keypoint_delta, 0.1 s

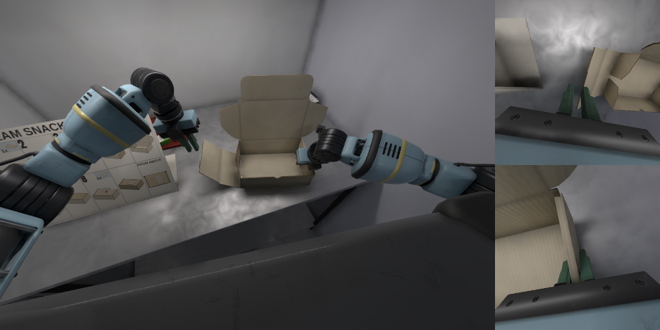R 221 514 401, -2 91 42, 100 0 5, 9. L -182 398 375, 17 98 1, 98 -17 5, 15. Base. Head -11 53. Camera 545, 0 80 60, 100 0 0

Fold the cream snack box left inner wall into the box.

R500501500505500501496500501 L499532503504500499504501499 B500500500
